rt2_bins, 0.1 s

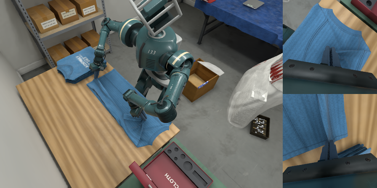R 334 -323 847, 36 0 -93, 93 -2 36, 2. L 294 204 861, -19 46 -87, 92 40 1, 4. Base. Camera 683 623 1871, -39 -46 -80, -76 65 0

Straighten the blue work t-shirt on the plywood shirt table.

0 124 128 126 128 126 129 255 123 128 124 128 128 131 241 128 128 128
